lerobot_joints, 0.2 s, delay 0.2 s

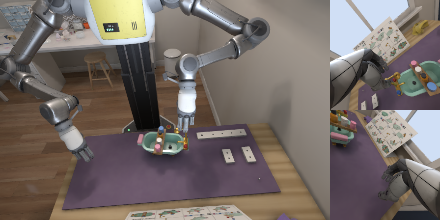R joints 24 53 -60 115 24 -48 38, 536 -194 120, 0 0 -100, 82 57 0, 39, tips 14 23 134, 26 78 135, 7 79 135, -11 44 71. L joints 31 65 -66 135 14 -70 79, 508 233 236, 3 -1 -100, -99 10 -3, 30, tips 15 -27 134, 26 -74 135, 7 -74 135, -11 -43 71. Torso joints 895. Base. Camera 947 163 780, -69 1 -72, 6 100 -5
{"right_j1.pos": 24.0, "right_j2.pos": 52.7, "right_j3.pos": -59.9, "right_j4.pos": 114.8, "right_j5.pos": 24.3, "right_j6.pos": -47.8, "right_j7.pos": 37.5, "right_grip.pos": 38, "right_thumb_x.pos": 14.0, "right_thumb_y.pos": 22.8, "right_thumb_z.pos": 134.4, "right_index_x.pos": 26.0, "right_index_y.pos": 78.3, "right_index_z.pos": 135.1, "right_middle_x.pos": 7.2, "right_middle_y.pos": 78.6, "right_middle_z.pos": 135.2, "right_ring_x.pos": -10.6, "right_ring_y.pos": 43.6, "right_ring_z.pos": 71.1, "left_j1.pos": 31.0, "left_j2.pos": 65.5, "left_j3.pos": -65.6, "left_j4.pos": 135.2, "left_j5.pos": 13.6, "left_j6.pos": -70.4, "left_j7.pos": 79.3, "left_grip.pos": 29, "left_thumb_x.pos": 14.7, "left_thumb_y.pos": -27.3, "left_thumb_z.pos": 134.1, "left_index_x.pos": 25.7, "left_index_y.pos": -73.5, "left_index_z.pos": 135.3, "left_middle_x.pos": 6.5, "left_middle_y.pos": -73.6, "left_middle_z.pos": 135.0, "left_ring_x.pos": -10.7, "left_ring_y.pos": -43.2, "left_ring_z.pos": 71.3, "t1.pos": 894.8, "forward.pos": 0.0, "left.pos": 0.0, "turn_left.pos": 0.0}

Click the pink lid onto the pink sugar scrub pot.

{"right_j1.pos": 24.0, "right_j2.pos": 52.7, "right_j3.pos": -59.9, "right_j4.pos": 114.8, "right_j5.pos": 24.4, "right_j6.pos": -47.8, "right_j7.pos": 37.5, "right_grip.pos": 38, "right_thumb_x.pos": 14.2, "right_thumb_y.pos": 22.9, "right_thumb_z.pos": 134.4, "right_index_x.pos": 26.0, "right_index_y.pos": 78.3, "right_index_z.pos": 135.1, "right_middle_x.pos": 7.2, "right_middle_y.pos": 78.6, "right_middle_z.pos": 135.3, "right_ring_x.pos": -10.7, "right_ring_y.pos": 43.3, "right_ring_z.pos": 70.4, "left_j1.pos": 30.5, "left_j2.pos": 63.9, "left_j3.pos": -66.4, "left_j4.pos": 133.6, "left_j5.pos": 12.2, "left_j6.pos": -70.1, "left_j7.pos": 78.7, "left_grip.pos": 29, "left_thumb_x.pos": 14.6, "left_thumb_y.pos": -27.2, "left_thumb_z.pos": 134.0, "left_index_x.pos": 25.7, "left_index_y.pos": -73.2, "left_index_z.pos": 135.4, "left_middle_x.pos": 6.6, "left_middle_y.pos": -72.8, "left_middle_z.pos": 135.0, "left_ring_x.pos": -10.7, "left_ring_y.pos": -43.7, "left_ring_z.pos": 71.3, "t1.pos": 894.8, "forward.pos": 0.1, "left.pos": -0.1, "turn_left.pos": 0.0}
